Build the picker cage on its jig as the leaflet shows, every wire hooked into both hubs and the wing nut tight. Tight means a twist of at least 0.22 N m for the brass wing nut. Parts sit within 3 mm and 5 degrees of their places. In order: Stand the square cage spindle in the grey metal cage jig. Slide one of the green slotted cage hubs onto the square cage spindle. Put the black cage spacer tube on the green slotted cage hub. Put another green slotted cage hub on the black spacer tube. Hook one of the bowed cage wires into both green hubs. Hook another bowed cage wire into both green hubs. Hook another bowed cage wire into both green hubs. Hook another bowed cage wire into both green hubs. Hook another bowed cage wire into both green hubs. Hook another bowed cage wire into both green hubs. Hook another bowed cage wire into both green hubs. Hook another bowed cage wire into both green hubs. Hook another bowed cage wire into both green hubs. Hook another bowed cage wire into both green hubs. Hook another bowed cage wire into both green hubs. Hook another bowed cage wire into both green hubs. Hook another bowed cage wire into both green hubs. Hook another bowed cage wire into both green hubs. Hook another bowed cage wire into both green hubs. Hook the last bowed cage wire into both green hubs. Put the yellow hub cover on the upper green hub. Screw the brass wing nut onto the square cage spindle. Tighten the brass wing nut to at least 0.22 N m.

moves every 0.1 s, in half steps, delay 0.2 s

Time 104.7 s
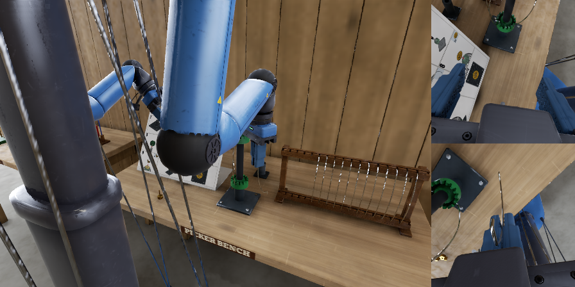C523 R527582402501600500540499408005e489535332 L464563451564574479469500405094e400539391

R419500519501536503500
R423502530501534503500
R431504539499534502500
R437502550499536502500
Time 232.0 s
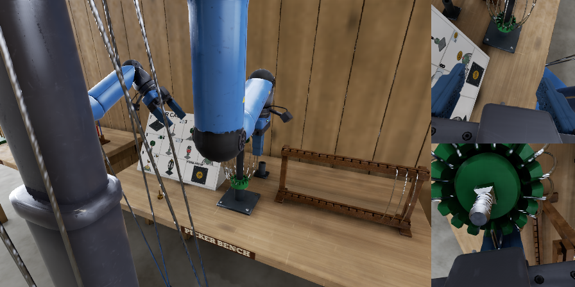C523 R533585426500600500545500589006e501540353 L464563451564574479469500405094e400539391

R500508500
R500508500
R500506500
hold
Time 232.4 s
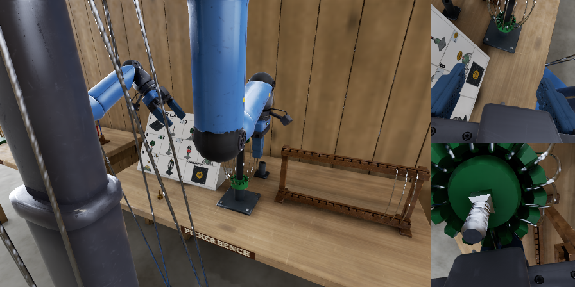C523 R533588426500600500545500589006e501540353 L464563451564574479469500405094e400539391

hold
hold
R500500500500500500514
R500500500500500500504
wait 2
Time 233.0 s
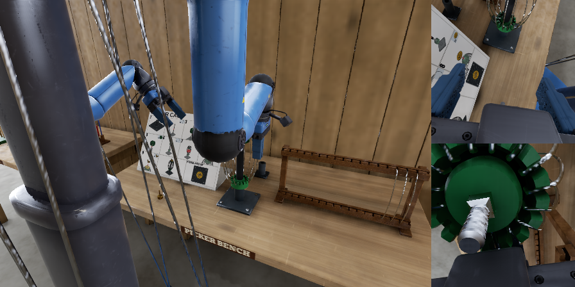C523 R533588426500600500545500589006e501540353 L464563451564574479469500405094e400539391

hold
hold
R501500498
R509496495
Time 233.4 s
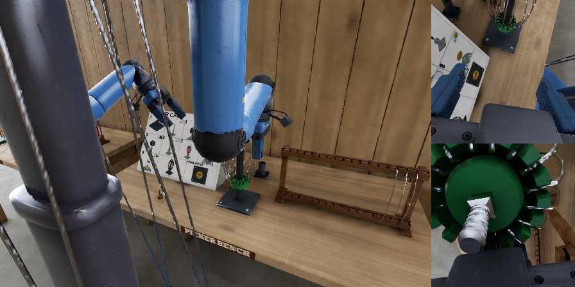C523 R533588426500600500545500589009e501540353 L464563451564574479469500405094e400539391

R519494490
R524490488
R524488488
R527488487
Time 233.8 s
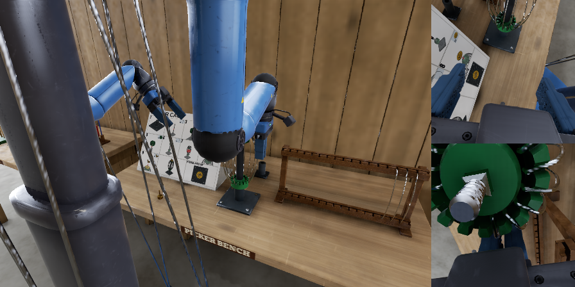C523 R535588424500600500545500589009e500540353 L464563451564574479469500405094e400539391

R529488486500502500500
R535494482500510500500
R544498477498518499500
R552502473498524499500
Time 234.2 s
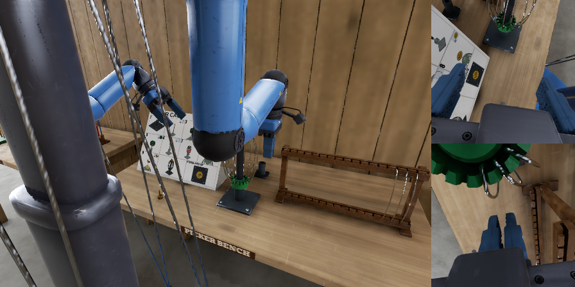C523 R542585421500600501546500589009e500540354 L464563451564574479469500405094e400539391

R556504468500530500500
R556506467500534500500
R556508467499536497500
R557510465499536497500
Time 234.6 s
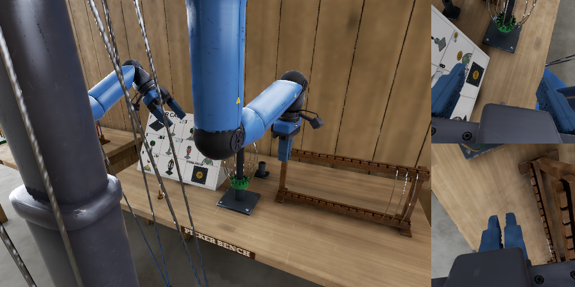C523 R553586415499600500563500577009e500540356 L464563451564574479469500405094e400539391

R558510463500536500500
R558510463500536500500
R559508465498536499500
R560508468498534499500
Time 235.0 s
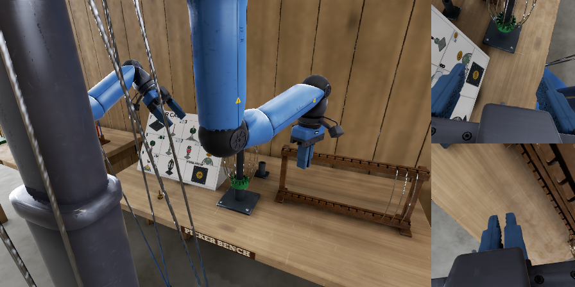C523 R566588407499600501582500557009e503540359 L464563451564574479469500405094e400539391

R560512468499534497500
R562512469501536498500
R564512470500536500500
R563512471498536499500
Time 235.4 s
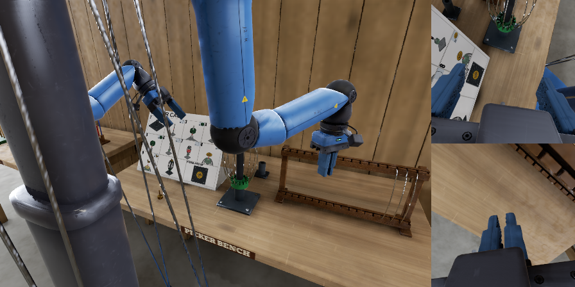C523 R580591399500600500595500532009e508540362 L464563451564574479469500405094e400539391

R563514471498534499500
R563514471500534500500
R561514471500536500500
R561514473499536497500
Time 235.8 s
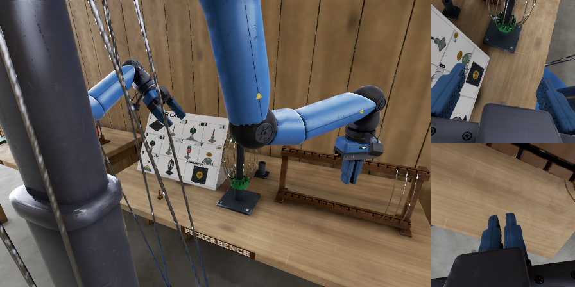C523 R594594393499600500600501505009e518539365 L464563451564574479469500405094e400539391

R562514473499536497500
R562514473500534500500
R562512475500534500500
R556512479500532500500
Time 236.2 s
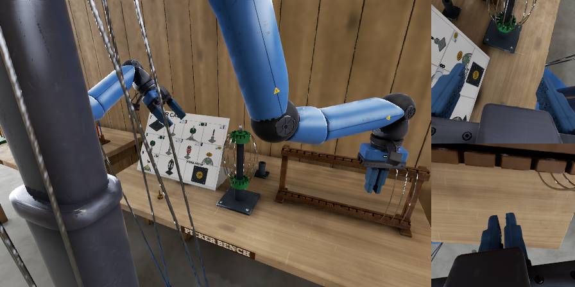C523 R608597387500600500597500477009e529536367 L464563451564574479469500405094e400539391

R548510487500526500500
R535510503499516497500
R522512515499506497500
R512512520
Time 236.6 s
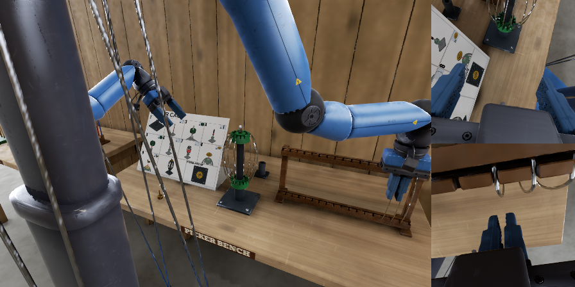C523 R620600383499600500590501456009e542531367 L464563451564574479469500405094e400539391

R507510520
R508508518
R507504514
R506504511
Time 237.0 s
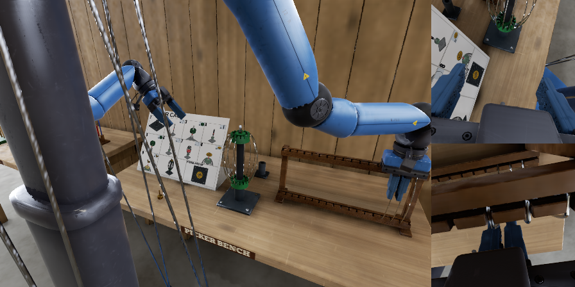C523 R623603387500600500589500455009e546529369 L464563451564574479469500405094e400539391

R505502509
R502500505
hold
hold
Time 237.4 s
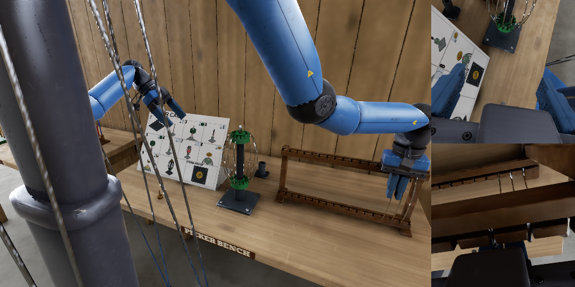C523 R624604390500600500589500455009e548528371 L464563451564574479469500405094e400539391

hold
R500500500500502500491
R499500502
hold
hold
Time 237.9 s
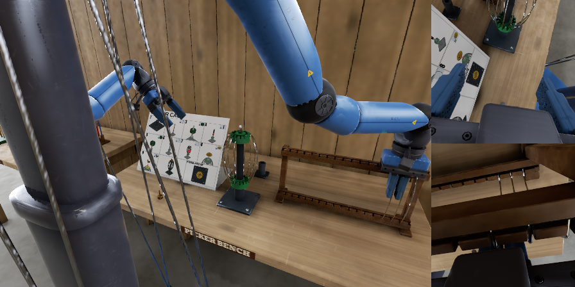C523 R624604390500600500589500455009e549528371 L464563451564574479469500405094e400539391

R498498499
hold
hold
hold
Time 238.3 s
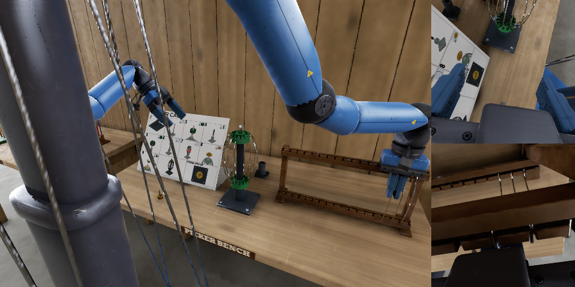C523 R624604390500600500589500455006e548528371 L464563451564574479469500405094e400539391

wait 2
R500496500
R500488500
R500482500
R499482502
R499482502
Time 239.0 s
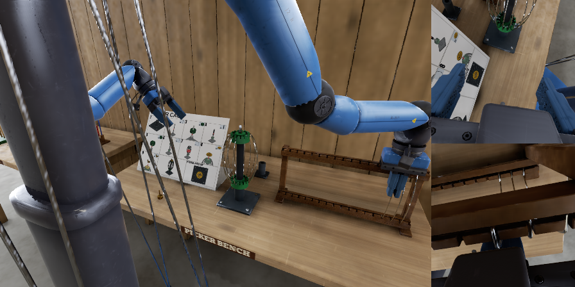C523 R624602390500600500589500455006e548528371 L464563451564574479469500405094e400539391

R500484500
R498484495
R493486486
R484490476500498500500
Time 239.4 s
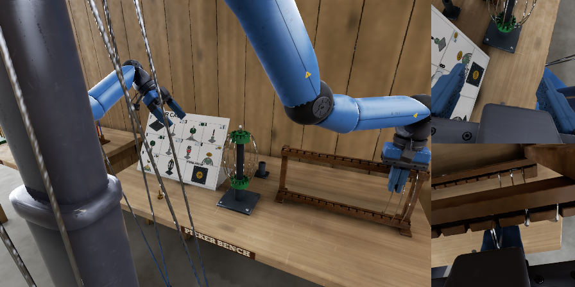C523 R624598390500600500589500455006e547528371 L464563451564574479469500405094e400539391

R472492467500494500500
R455490478500488500500
R436486503500478500500
R423486521499470502500
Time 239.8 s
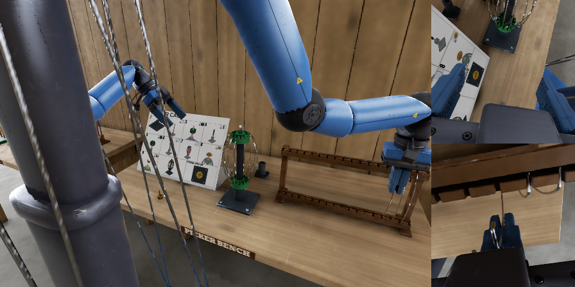C523 R619596385500600500591500458006e542531368 L464563451564574479469500405094e400539391

R418486527499466502500
R417486529500464500500
R416486527500466500500
R416484527501466503500
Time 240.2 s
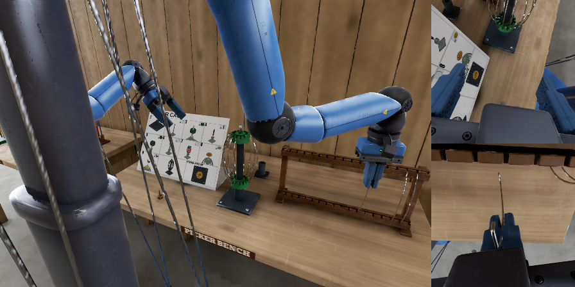C523 R602592389501600500598499480006e527537366 L464563451564574479469500405094e400539391

R414484526501464503500
R413484528499464502500
R415484530500466500500
R415484529502466501500
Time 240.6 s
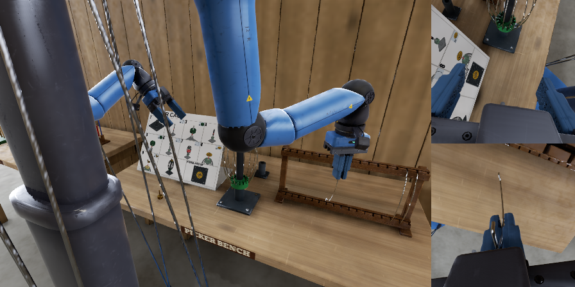C523 R583589395500600500600500507006e512540363 L464563451564574479469500405094e400539391

R414486526501464503500
R414488526499464502500
R415488530500466500500
R416486533502466501500
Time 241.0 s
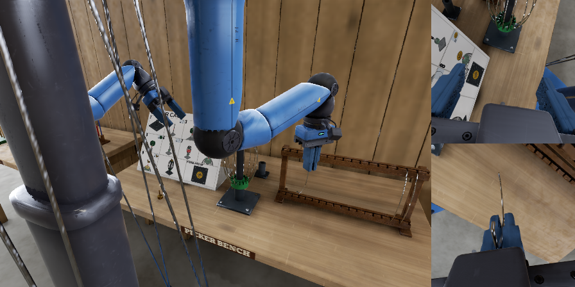C523 R564585401500600500594500534006e500540357 L464563451564574479469500405094e400539391

R416486531501464503500
R423488532501468503500
R432492535501476503500
R447494537500484500500
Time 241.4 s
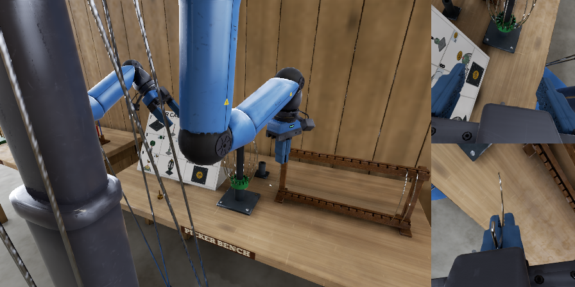C523 R545582408500600500582500557006e494539349 L464563451564574479469500405094e400539391

R460498536
R469502535501498503500
R474504533
R478502528
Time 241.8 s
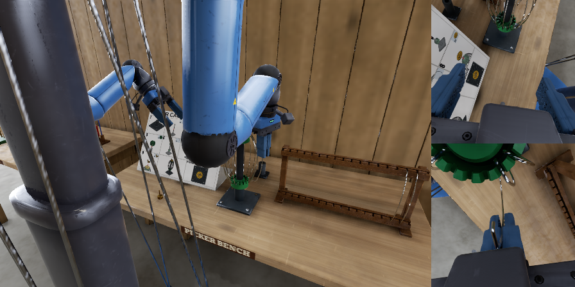C523 R534581415501600500576500565006e496539346 L464563451564574479469500405094e400539391

R483500521
R488500513
hold
hold
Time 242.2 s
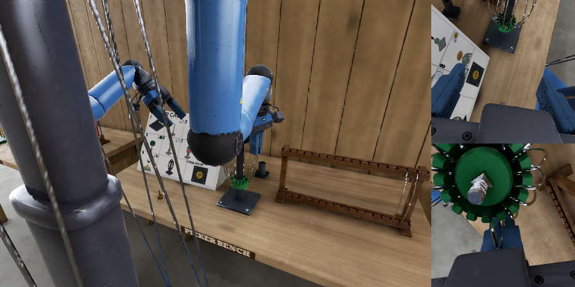C523 R530582421500600500576500566006e499539349 L464563451564574479469500405094e400539391

hold
R501504498
R501508498
R501510498
R501510498
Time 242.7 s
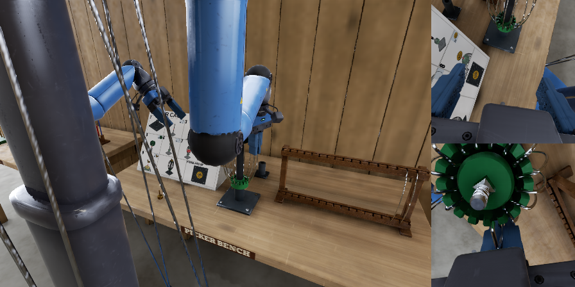C523 R529582421500600500576500565006e499539349 L464563451564574479469500405094e400539391

R501510498
R500510500
R497510501
R498510499
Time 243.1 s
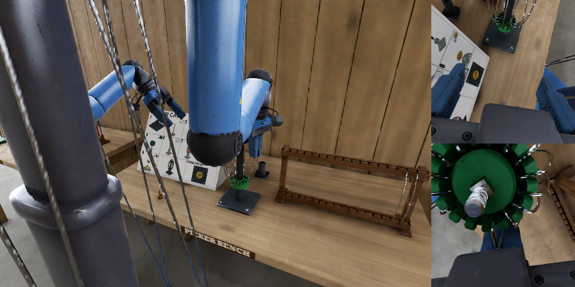C523 R530585421500600500576500565006e499539348 L464563451564574479469500405094e400539391

R500510500
R500508500
R500506500
R499506497
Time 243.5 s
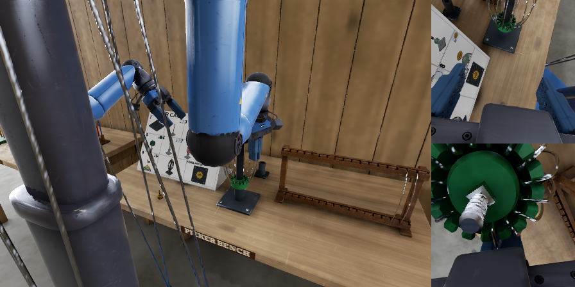C523 R529587421500600500576500565006e499539348 L464563451564574479469500405094e400539391

R499506497
R500504500
R500504500
hold
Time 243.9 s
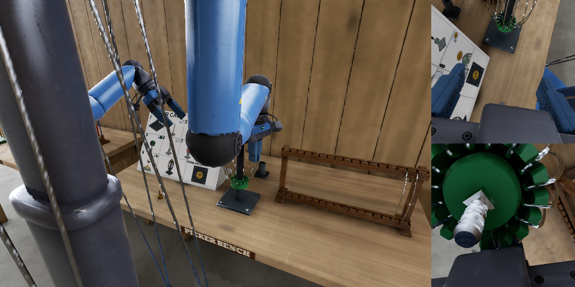C523 R529588421500600500576500565006e498539347 L464563451564574479469500405094e400539391

hold
R500504500500500500514
R500504500500500500504
hold
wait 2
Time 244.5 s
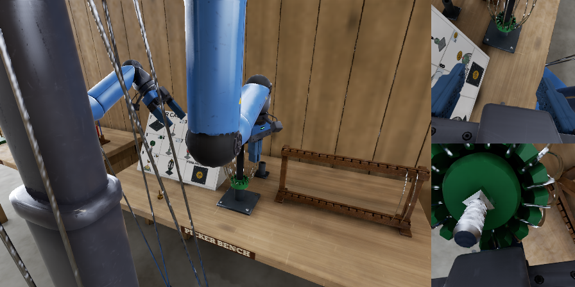C523 R529588421500600501576500565006e498539347 L464563451564574479469500405094e400539391

hold
R504496495
R509492488
R513490484
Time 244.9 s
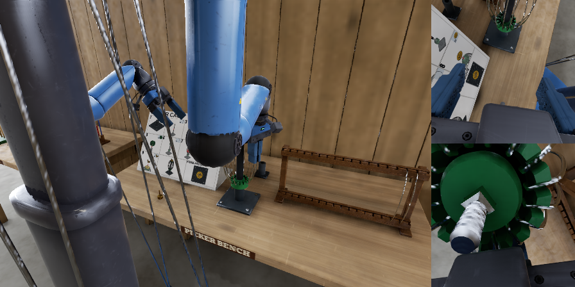C523 R529589421500600500576500565009e498539347 L464563451564574479469500405094e400539391

R516490481
R519488480
R519488480
R528490479498504499500
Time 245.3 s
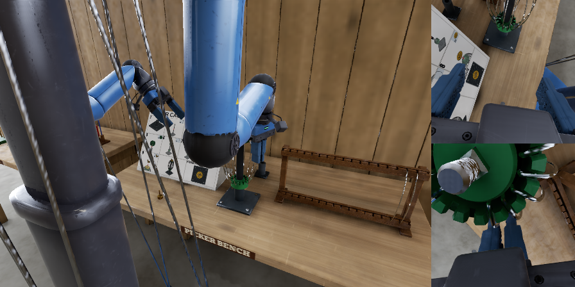C523 R532587417499600500576500566009e497539346 L464563451564574479469500405094e400539391

R542494476498510499500
R556500473500518500500
R569506472501526498500
R580510472501532498500
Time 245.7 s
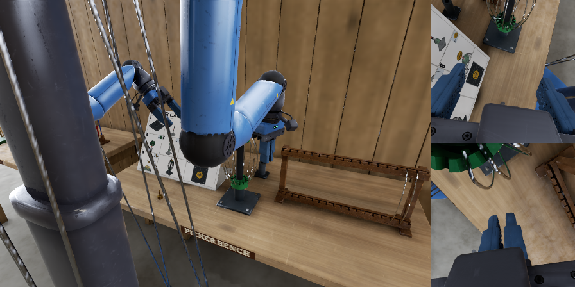C523 R539585412500600500578500563009e495539347 L464563451564574479469500405094e400539391

R585512470498534499500
R588510468498534499500
R591510467498534499500
R591510467499534497500
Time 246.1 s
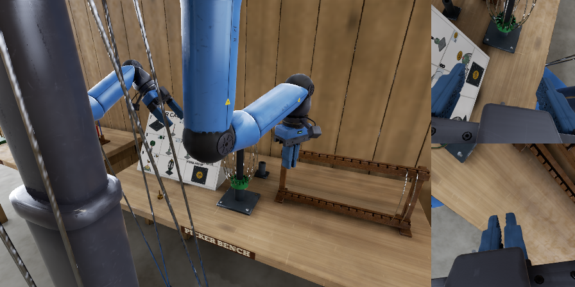C523 R556587406499600501590500543009e497540353 L464563451564574479469500405094e400539391

R591512467499534497500
R589514467500534500500
R588518464500534500500
R588520464499534497500
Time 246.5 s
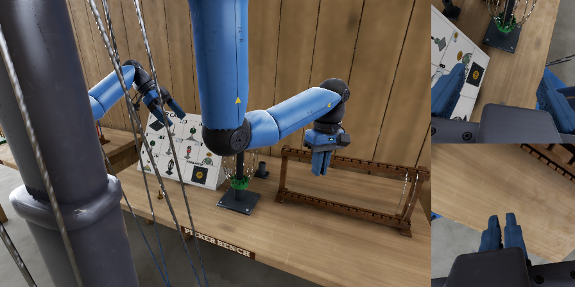C523 R576590399500600500598500519009e506540361 L464563451564574479469500405094e400539391

R587518466499534497500
R586516468498534499500
R590518469498534499500
R590518469501532498500
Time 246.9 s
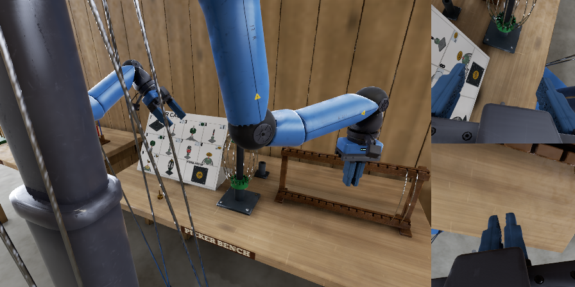C523 R595594391500600501600500493009e520539365 L464563451564574479469500405094e400539391

R587516470501532498500
R579514475498530499500
R566512479498524499500
R549512491501518498500
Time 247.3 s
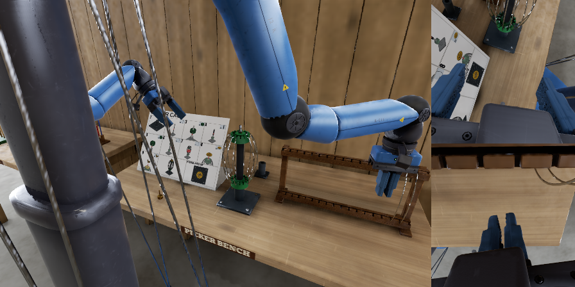C523 R615598384500600501595501468009e537534367 L464563451564574479469500405094e400539391

R530514510
R518514520
R513510522
R508508518
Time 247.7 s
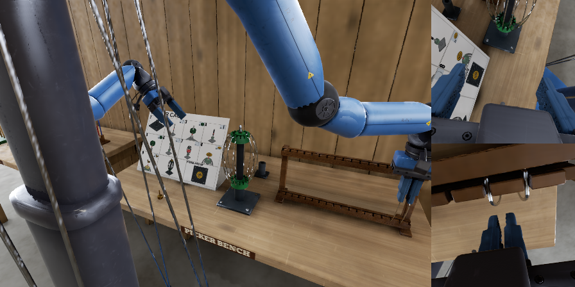C523 R626601382500600501589501455009e549528368 L464563451564574479469500405094e400539391

R507504514
R506504511
R504504510500502500500
R503502508
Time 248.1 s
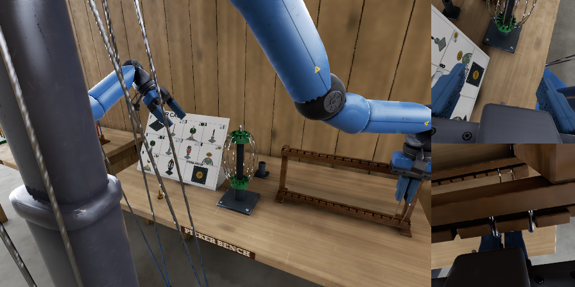C523 R628603386500600500589500455009e553525370 L464563451564574479469500405094e400539391

R501500503500500500500
hold
hold
R500500500500500500491
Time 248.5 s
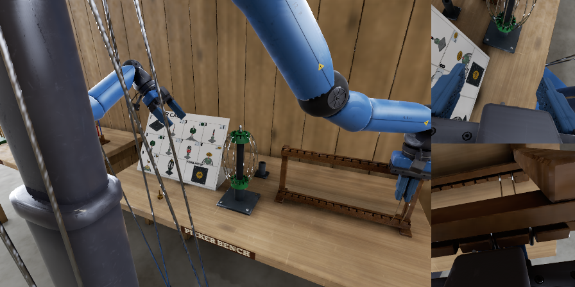C523 R629604388500600500589500455009e554524371 L464563451564574479469500405094e400539391

R501498498
hold
hold
R500500500
hold
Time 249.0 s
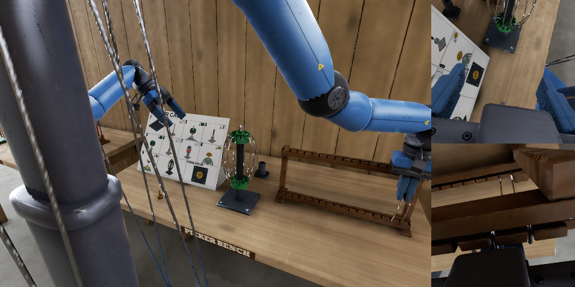C523 R629604387500600500589500455006e554524371 L464563451564574479469500405094e400539391

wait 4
R500494500
R500486500
R500482500
R500482500
R500482500
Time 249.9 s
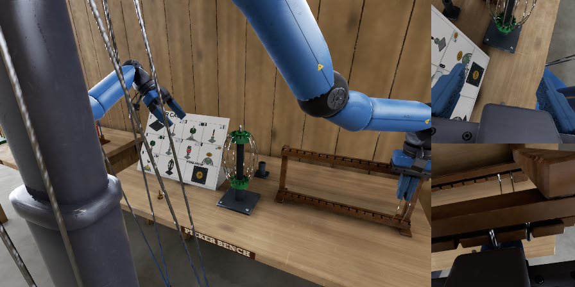C523 R630602387500600500589500455006e554524371 L464563451564574479469500405094e400539391

R500484500
R497486497
R494486489
R485488479
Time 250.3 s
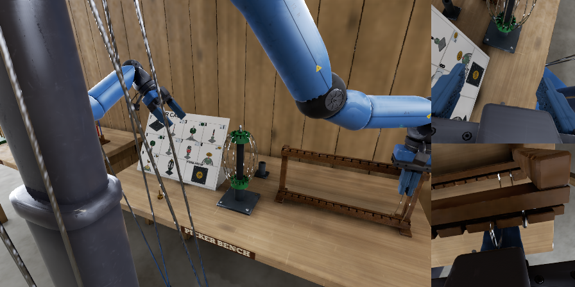C523 R630599387500600500589500455006e553525370 L464563451564574479469500405094e400539391

R474492468500498500500
R458492475500494500500
R437488496500488500500
R419486513500482500500
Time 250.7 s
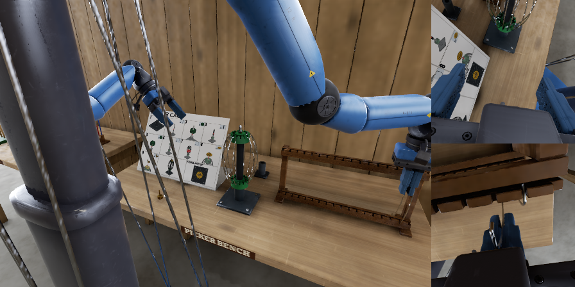C523 R626596383500600500590500455006e548528368 L464563451564574479469500405094e400539391

R412486516499480502500
R409486517499478502500
R408486521499478502500
R408486521499478502500
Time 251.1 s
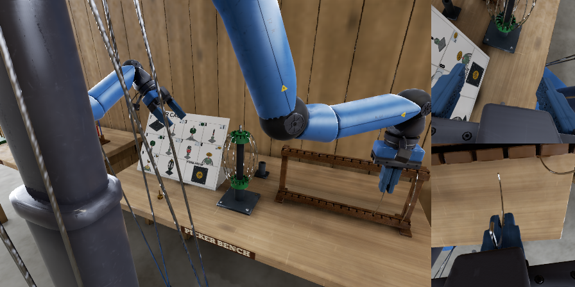C523 R610593384500600500594500466006e532536366 L464563451564574479469500405094e400539391

R408486521502478501500
R409486522502478501500
R411486523499480502500
R411486523499480502500
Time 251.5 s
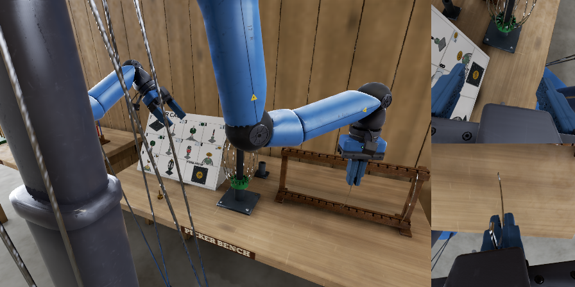C523 R589590388500600500599500483006e514540363 L464563451564574479469500405094e400539391

R409488522502478501500
R409490522502478501500
R409488524499478502500
R408488526499480502500
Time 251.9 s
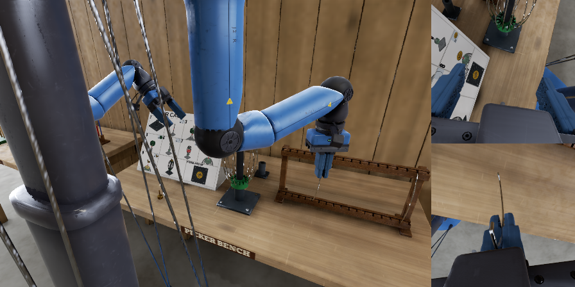C523 R569587393500600500600500499006e499540357 L464563451564574479469500405094e400539391

R409488528502480501500
R409488528502478501500
R410490526501478503500
R418492527501482503500
